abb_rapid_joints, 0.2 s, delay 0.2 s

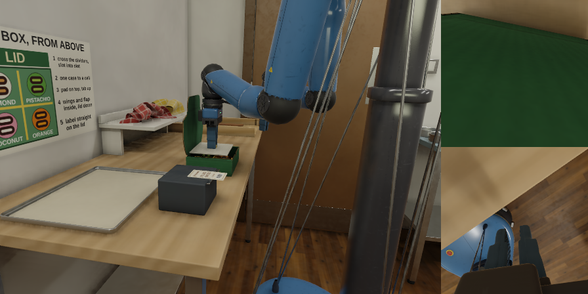R joints 47 -10 119 3 -104 -31, 295 -427 880, 8 -2 -100, -26 -97 0, 14. L joints -39 7 100 0 -107 50, 385 -34 878, 0 0 -100, 18 -98 0, 13. Torso joints 737. Base. Camera 41 814 1100, 34 -91 -24, -94 -35 3
T_ROB_R: MoveAbsJ [46.6,-10.2,118.6,2.7,-104.3,-30.7], vmax, fine, tool0;
T_ROB_R: g_MoveTo 14.3;
T_ROB_L: MoveAbsJ [-39.4,6.8,100.1,0.0,-106.9,50.0], vmax, fine, tool0;
T_ROB_L: g_MoveTo 13.2;
Set_torso [736.6];
Set_base [0.0,0.0,0.0];

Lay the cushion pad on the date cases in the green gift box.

T_ROB_L: MoveAbsJ [-39.5,6.7,99.3,0.0,-106.0,49.6], vmax, fine, tool0;
T_ROB_L: g_MoveTo 9.5;
Set_base [-0.1,0.1,0.0];
